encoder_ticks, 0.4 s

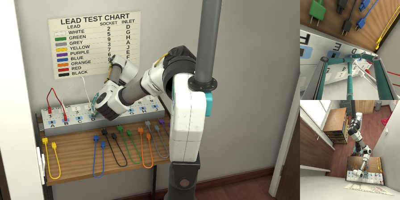R joints 46 12 90 84 -9 -105 -103, 401 -620 880, 59 17 -79, 76 20 62, 7, tips 0 1 192, 14 6 198, -13 7 198. Torso joints 518. Base. Camera 132 1085 2116, 0 -83 -56, -100 -2 3
2567,2182,3072,3003,1947,849,880,7,0,1,192,14,6,198,-13,7,198,518,0,0,2048

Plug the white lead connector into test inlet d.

2572,2177,3064,3018,1940,838,886,23,0,9,189,-21,-8,183,21,-8,183,518,0,0,2048
